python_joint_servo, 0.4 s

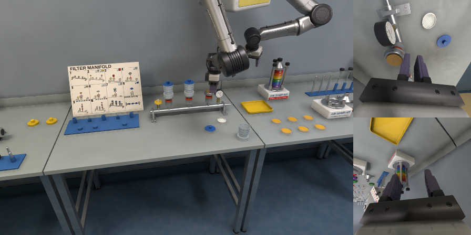R joints -57 23 -38 135 -42 -92 123, -10 -209 287, 9 -41 -91, 98 21 0, 53. L joints -38 6 -39 112 -19 -79 75, 66 44 172, 0 0 -100, -57 82 0, 14. Torso joints 691. Base. Camera -655 1033 732, 61 -59 -52, -70 -71 -1
right.servo_j([-1.001, 0.399, -0.665, 2.364, -0.738, -1.604, 2.154])
right.gripper.move(0.053)
left.servo_j([-0.657, 0.100, -0.688, 1.948, -0.340, -1.372, 1.302])
left.gripper.move(0.014)
torso.move(0.691)
base.move(0.000, 0.000, 0.000)

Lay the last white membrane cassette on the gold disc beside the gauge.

left.servo_j([-0.747, 0.146, -0.709, 1.827, -0.402, -1.176, 1.409])
left.gripper.move(0.060)
